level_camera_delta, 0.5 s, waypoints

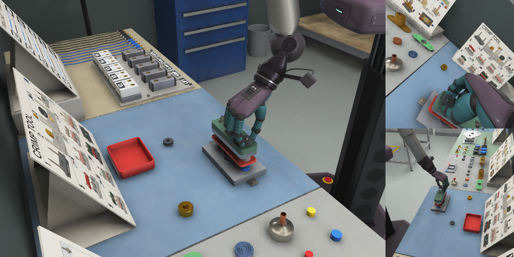R 115 504 690, 0 100 0, -87 0 -49, 21, tips 15 29 124, 21 65 125, 4 63 125, -12 59 121, -27 61 109. Camera 1401, -2 56 83, 100 4 0

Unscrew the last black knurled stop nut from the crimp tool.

R500500500500405499482t505534486i499477492m500491497r500500500l500499500
